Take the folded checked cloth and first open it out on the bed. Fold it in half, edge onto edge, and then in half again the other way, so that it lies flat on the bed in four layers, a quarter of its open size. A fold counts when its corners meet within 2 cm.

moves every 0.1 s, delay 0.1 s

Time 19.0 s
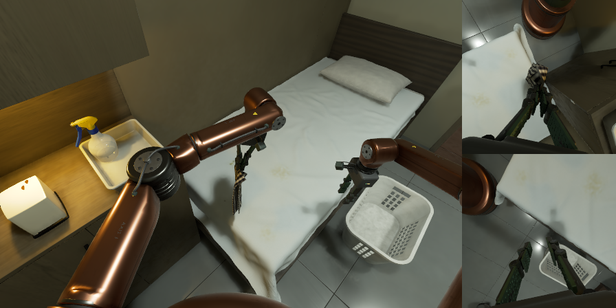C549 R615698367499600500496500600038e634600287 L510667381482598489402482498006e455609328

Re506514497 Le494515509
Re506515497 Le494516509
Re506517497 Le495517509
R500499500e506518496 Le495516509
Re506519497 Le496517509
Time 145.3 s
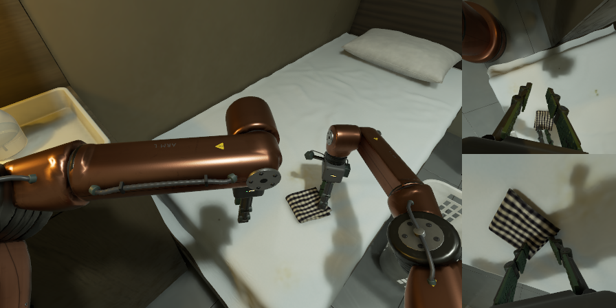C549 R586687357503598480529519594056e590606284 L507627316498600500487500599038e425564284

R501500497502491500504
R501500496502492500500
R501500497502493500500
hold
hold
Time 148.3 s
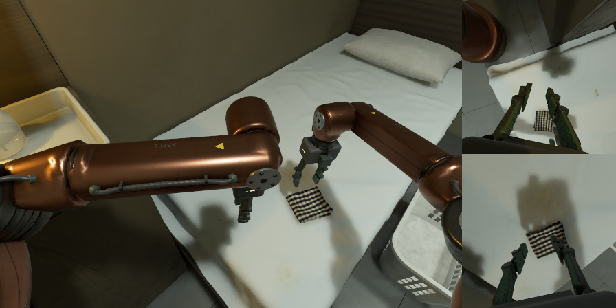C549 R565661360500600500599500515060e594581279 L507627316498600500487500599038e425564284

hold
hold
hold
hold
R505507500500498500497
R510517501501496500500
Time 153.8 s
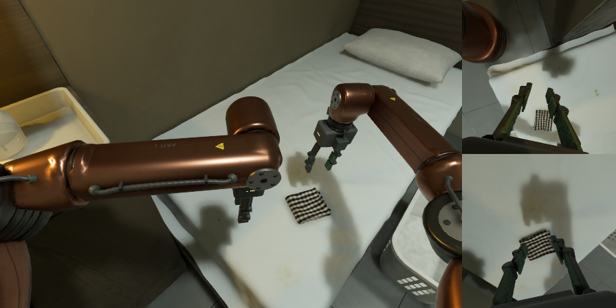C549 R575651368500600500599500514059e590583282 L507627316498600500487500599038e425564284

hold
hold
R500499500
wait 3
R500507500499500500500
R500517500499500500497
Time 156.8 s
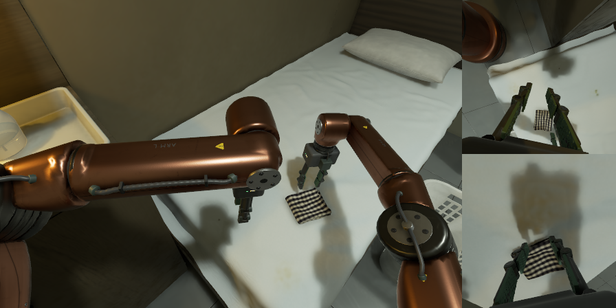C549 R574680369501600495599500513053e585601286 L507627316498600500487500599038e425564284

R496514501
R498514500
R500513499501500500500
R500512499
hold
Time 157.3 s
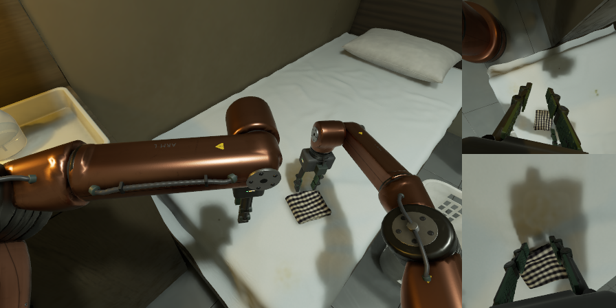C549 R572685369501600498599499513053e586603286 L507627316498600500487500599038e425564284

R500504500
hold
hold
hold
R500493500
R500486500
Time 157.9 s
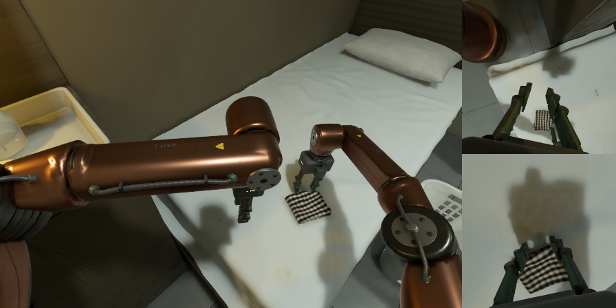C549 R572687369501600498599499513053e586604286 L507627316498600500487500599038e425564284

R500477500500499501500
R501470500500499501505
R503461499
R504451499500500500510
R505443497500500500500
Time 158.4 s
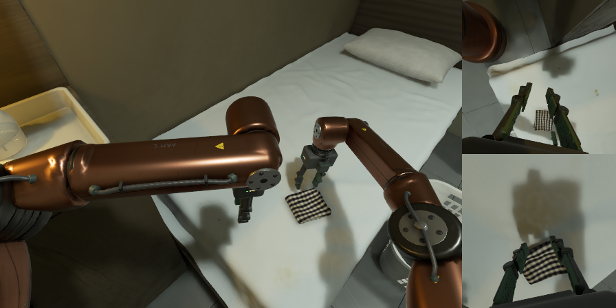C549 R573677369500600498599500513060e587597285 L507627316498600500487500599038e425564284

R505438497501500500505e504464494
R506438496
R505441496501500500503
R504451497
R503463497
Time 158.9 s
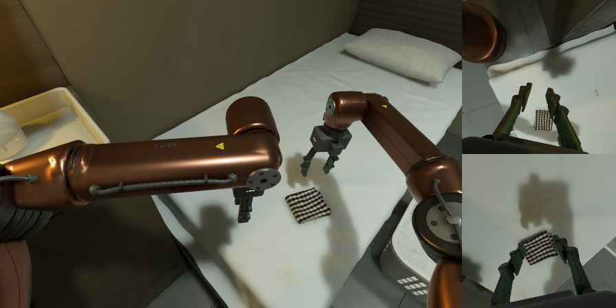C549 R575654368500600500599500513070e589584282 L507627316498600500487500599038e425564284

R502477498
hold
hold
hold
hold
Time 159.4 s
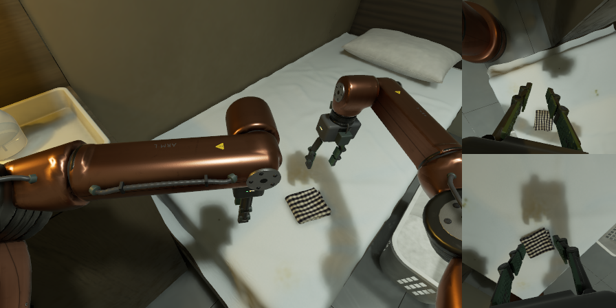C549 R576646368500600500599500513070e589582282 L507628316498600500487500599038e425564284

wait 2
R499508498500499500496
R497519495500498500487
R495537491500497500500
R493551488500496499481
R492561486501495499500
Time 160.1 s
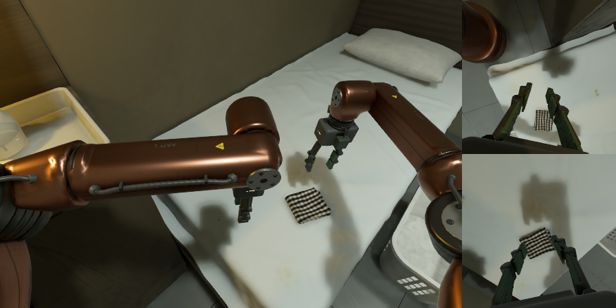C549 R575653366500600500599500515055e592584281 L507627316498600500487500599038e425564284

R491565485501494499494
R493562488501495500500e510517500
R495554491
R497541495500498500500
R499530497
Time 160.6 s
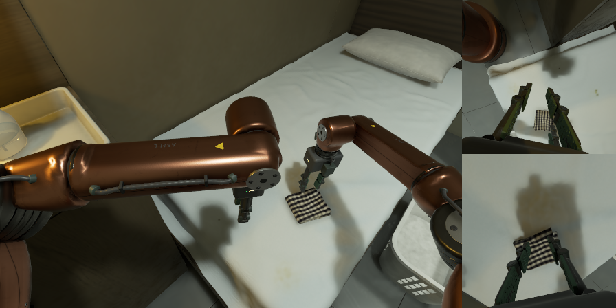C549 R572677362501600500598499522045e596590281 L507627316498600500487500599038e425564284

R500522499
R500516499
R499510499
R497505498
R496502497
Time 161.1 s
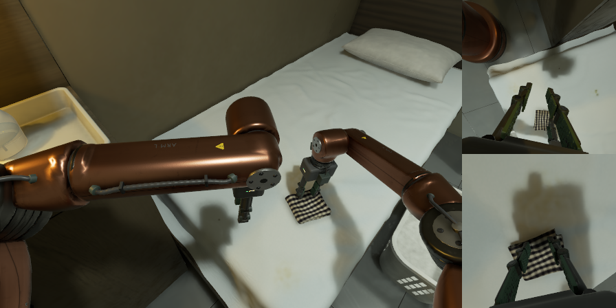C549 R572685362502600500597498522045e595594282 L507628316498600500487500599038e425564284

R495501497
R495500497
R495500497
hold
R498499498
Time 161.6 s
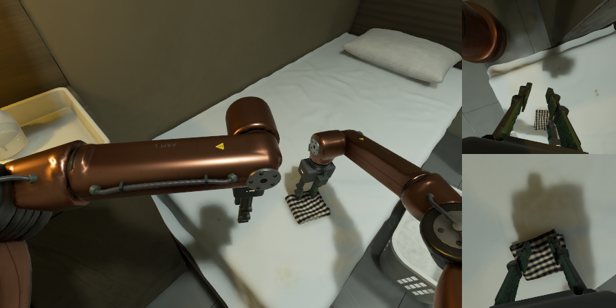C549 R570685361502600500597498522044e595593281 L507628316498600500487500599038e425564284

R499493499
R500486499
R502480499499496500500
R504479499499492500500
R508483498497483500500
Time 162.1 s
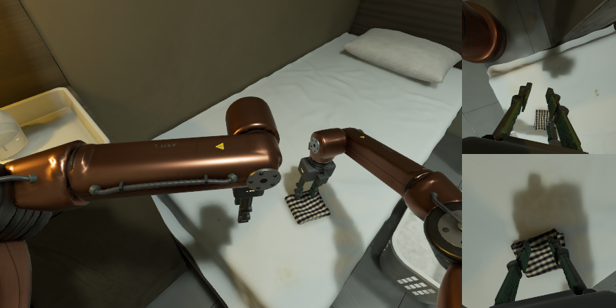C549 R570681360502600500597498524045e596591281 L507628316498600500487500599038e425564284

R511488496496476500503
R514491496495470500500
R516493495494466500500
R517493495494465501500
R517494494494464501500
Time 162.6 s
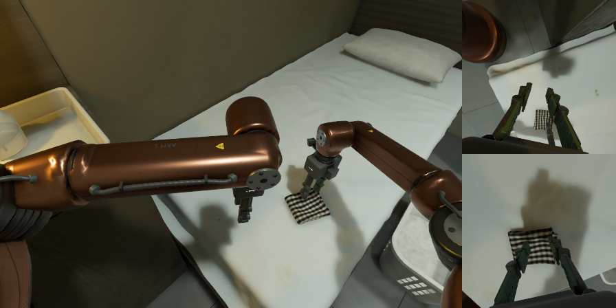C549 R575677359502600495583501556048e597591281 L507628316498600500487500599038e425564284

R517494494494464502500
R517494494493464502500
R517493495493465502500
R515494495494466503500
R513495496495472503500
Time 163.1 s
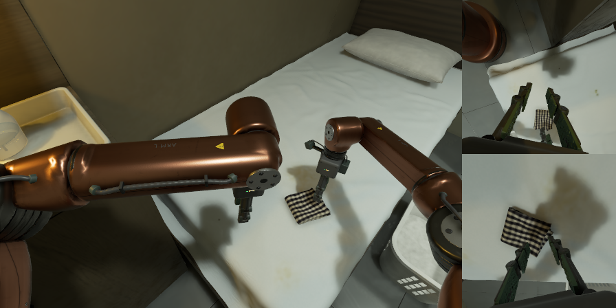C549 R581675357504599488547509588048e596594281 L507628316498600500487500599038e425564284

R510496496496478502500
R507497498497487501500
hold
R501499499
hold
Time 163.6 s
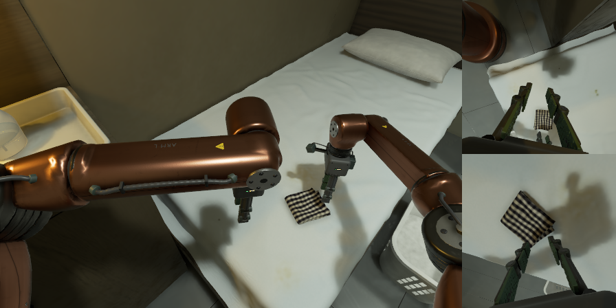C549 R585674356505599484524514596048e596595281 L507628316498600500487500599038e425564284

hold
R500499500
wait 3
R500508499499502500500
R500516499498505501500
R500523498497507501500
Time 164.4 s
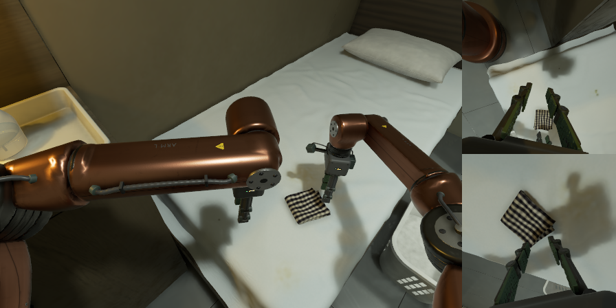C549 R585675356505599483525515596048e595596282 L507628316498600500487500599038e425564284

R500525498497507501500
R500523499498505500500
R501519500499503500500
R502517500
R502515500500500500503
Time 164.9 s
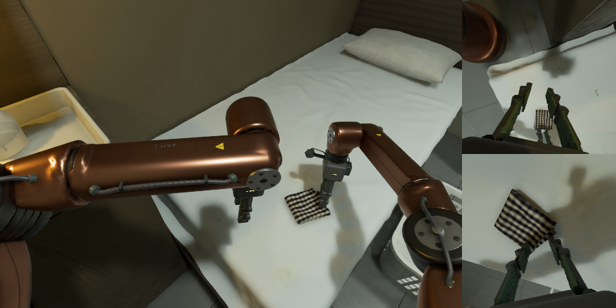C549 R585684355502598480532518593048e592603284 L507628316498600500487500599038e425564284

R502510499501497500500
R502505499501494500505
R502502498502491500500
R501501497502490500503e508488497
R501501497502490499500
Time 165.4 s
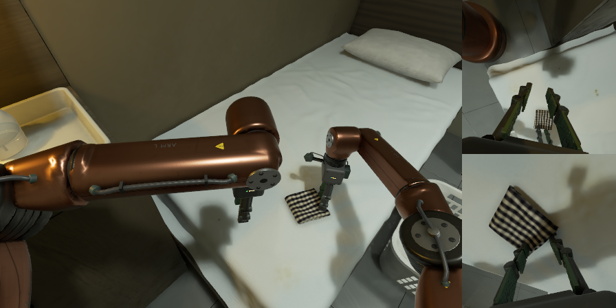C549 R586687355504598481527517595054e594603283 L507628316498600500487500599038e425564284

R501501497501490499503
R502501497501491499500
R502501497501492500500
R501500497501494500500
hold
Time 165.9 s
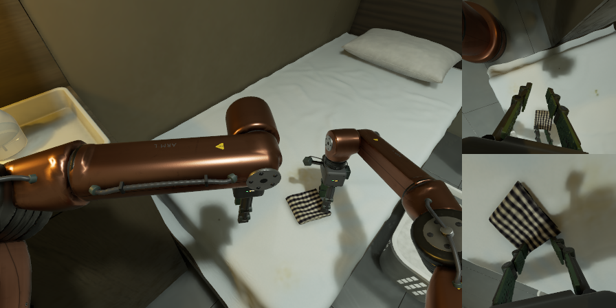C549 R586687354507599484515515598060e597599282 L507627316498600500487500599038e425564284

hold
R500501499
hold
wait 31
R501502499501500501500
R501502498503500502503
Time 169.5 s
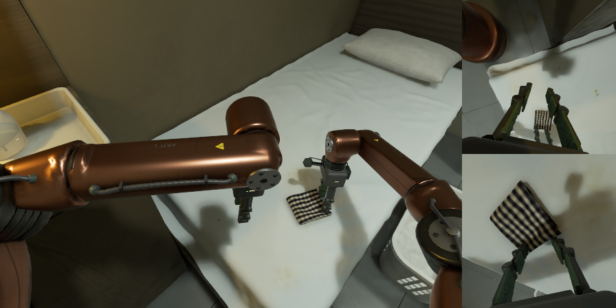C549 R586687354507599485513514598060e597599281 L507627316498600500487500599038e425564284

R501502498504498502500
R501502497503496501505
R501501497502495500500
R501501497501495500500
R501501498501496500500
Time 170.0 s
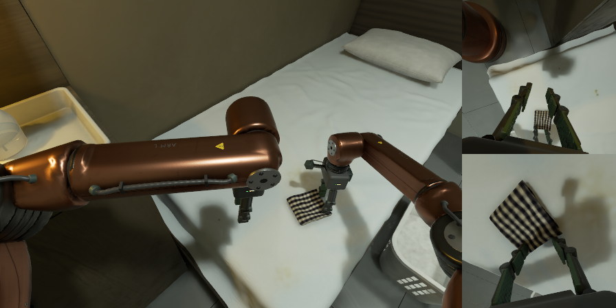C549 R587687353506599489509511599065e601597279 L507627316498600500487500599038e425564284

R501501498
hold
hold
hold
R502494499500501500500
R502486500500503500500
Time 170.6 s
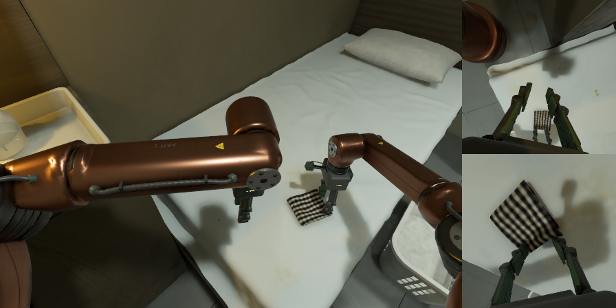C549 R587687353506599490507510599064e602596279 L507627316498600500487500599038e425564284

R502473501502510500500
R500463503503517499500
R496459507504527499500
R492460511504534499503
R489463514504538499503
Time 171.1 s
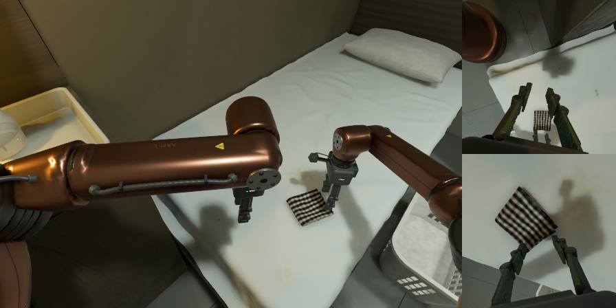C549 R587676354505600492526507596065e603590277 L507627316498600500487500599038e425564284

R486464516504540499500
R486464516504541499500
R485463516504541499500
R486464516504541499500
R486464516504541500500
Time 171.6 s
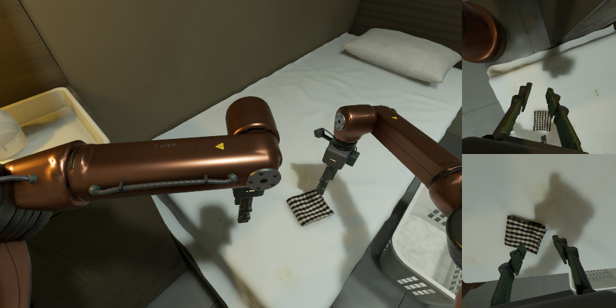C549 R582662361502600495573502569068e597585279 L507627316498600500487500599038e425564284

R486465515504540500500
R487466515503539501500
R488471513503533501500
R491478510502526501500
R494486506501516500500
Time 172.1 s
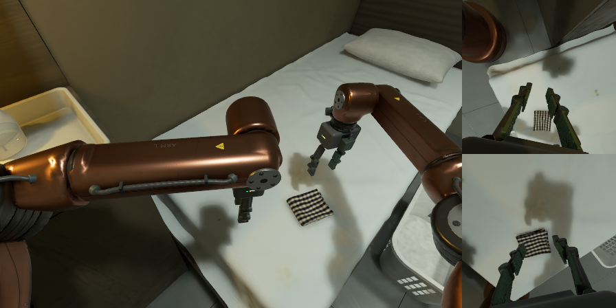C549 R577649367500600499597500524068e590583281 L507627316498600500487500599038e425564284

hold
hold
hold
hold
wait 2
R499509497500499500500
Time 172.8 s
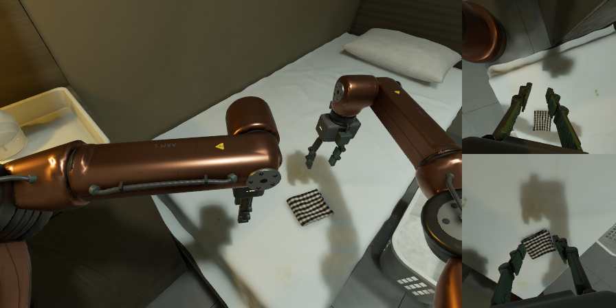C549 R576646368500600499599500513068e588583282 L507627316498600500487500599038e425564284

R499520494500497500493e511500495
R498538490500495500500e517502493
R497552486501494500489
R496563484501493500500
R496567483501492500495
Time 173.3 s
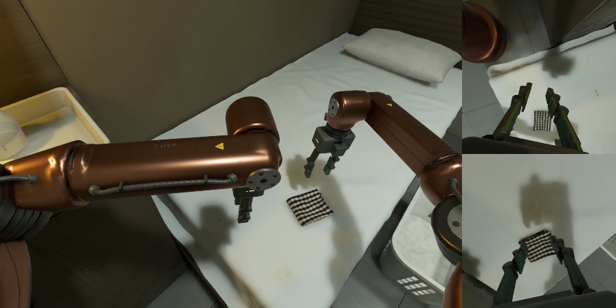C549 R575661364501600500598499519056e594584280 L507627316498600500487500599038e425564284

R497561484500493500500
R496550487500494500500
R498536491
R498526494
R499519497
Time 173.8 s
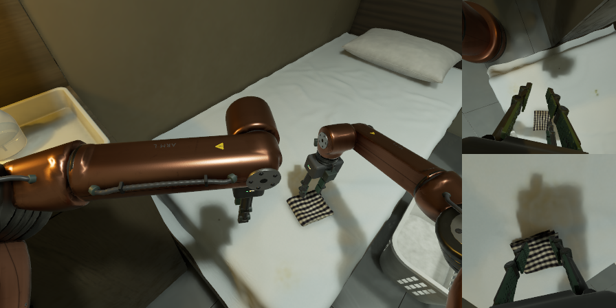C549 R574680360501600500596499526052e598591280 L507627316498600500487500599038e425564284

R499516498
R498512500
R496508501
R494504501
R493502500
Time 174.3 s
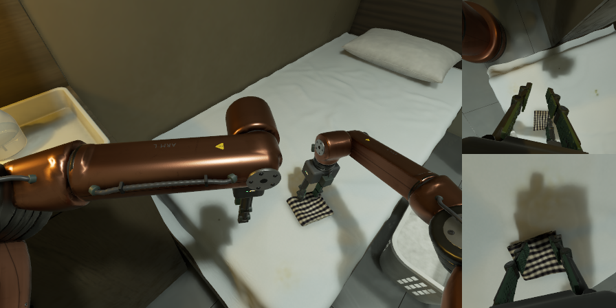C549 R573685360501600500596499527052e598593280 L507627316498600500487500599038e425564284

hold
R499500500
R501495500
R501490500
R501485500
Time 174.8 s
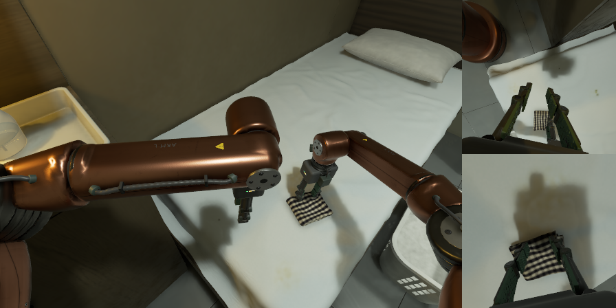C549 R572684360501600500596499527052e597593280 L507627316498600500487500599038e425564284

R501481501501500500504
R502473503501502500500
R503464506500503500509
R505451510500505500500
R506440513500506500508
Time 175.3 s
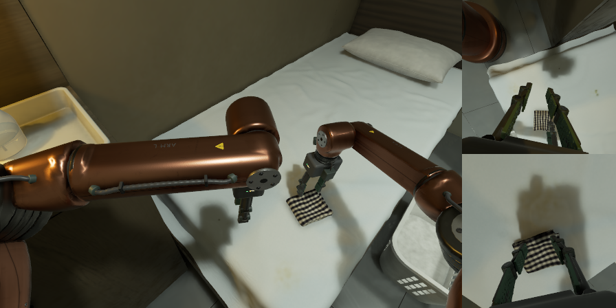C549 R573673361501600501597499524062e597588280 L507627316498600500487500599038e425564284

R507433515500507501500e483478503
R507432515500508501504e480480504
R506442513499507501500
R504455510500505500500
R503473506500503500500
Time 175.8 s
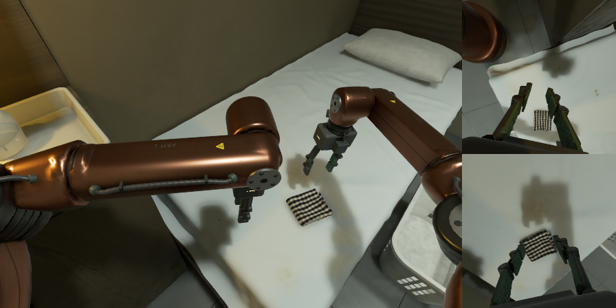C549 R575649367500600500599500515070e591582281 L507627316498600500487500599038e425564284

hold
R501494500
hold
hold
R501502498499497500500
R502507497499493500496
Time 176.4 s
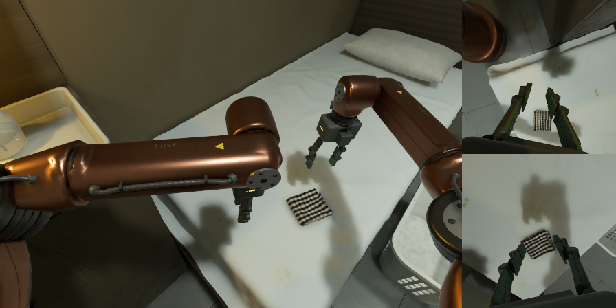C549 R576646368500600500599500514070e589581281 L507627316498600500487500599038e425564284

R504513495498488499500
R505518493497483499494
R506522491496479499500
R507524491495477500497
R507525490495476500500
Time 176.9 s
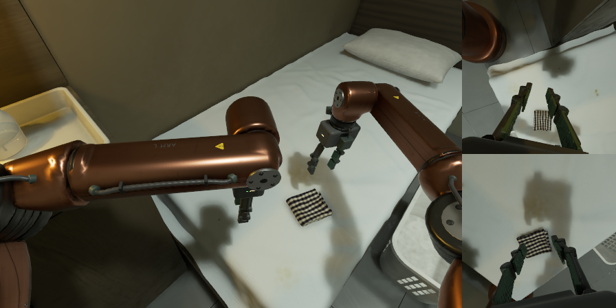C549 R577652365501600497594500533062e591584282 L507627316498600500487500599038e425564284

R508525490495476501497
R507525490495476501500
R508525490495476501500
R508526490495476501500
R507525490495476502495
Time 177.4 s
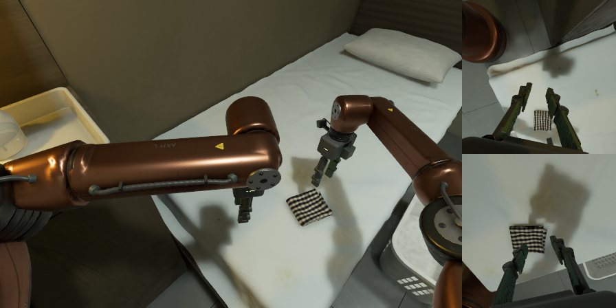C549 R580662362502599490579504561057e592590282 L507627316498600500487500599038e425564284

R507525490495476502500
R507525490495476502495
R507525490495476502500
R508525490495476503500
R507524491495478503500
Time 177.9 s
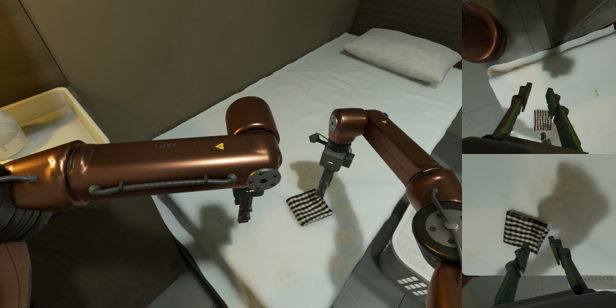C549 R583672358504599484554511583049e593596283 L507627316498600500487500599038e425564284

R506523492496481503500
R504520494497485502500
R503518495498490501500
R502515497499494501500
R501515498
